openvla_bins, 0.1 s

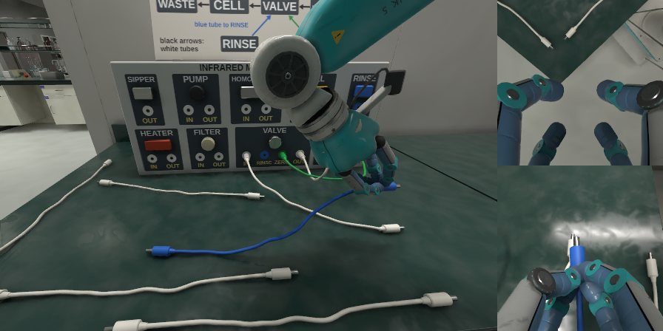R 190 22 304, 72 58 37, -41 79 -45, 0, tips 0 -3 122, 6 0 124, 0 9 123, -10 0 123. L -318 -114 97, 0 90 44, 100 -3 7, 40, tips 0 27 123, 27 0 123, 0 -27 123, -27 0 123. Base. Head -5 26. Camera 272, 0 -90 -44

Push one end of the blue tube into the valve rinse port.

123 122 130 129 126 126 0 128 128 128 128 128 128 128 128 128 128 128 128 128 128 128 128 128 128 82 128 128 128 128 128 128 128 128 128 128 128 128 128 128 128 128 128
